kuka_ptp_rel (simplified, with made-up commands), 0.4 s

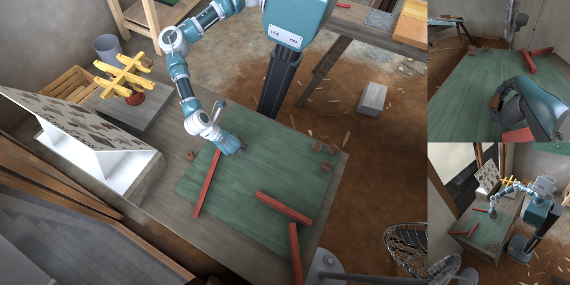R joints 67 28 -89 81 119 -58 -32, 443 62 885, -53 10 -84, 19 98 0, 29, tips 15 24 124, 24 68 125, 6 68 125, -10 40 62, -21 39 57. Torso joints 744. Base. Camera 855 236 1707, -38 -28 -88, -58 81 0

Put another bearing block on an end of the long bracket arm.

PTP_REL {A1 4.11, A2 3.40, A3 -2.16, A4 10.54, A5 -9.83, A6 6.66, A7 6.90}
GRIP(14.5)
SET_thumb({thumb_x -0.9, thumb_y -0.4, thumb_z -1.0})
SET_ring({ring_x 0.1, ring_y 0.4, ring_z -2.9})
SET_little({little_x 0.2, little_y 0.4, little_z -2.8})
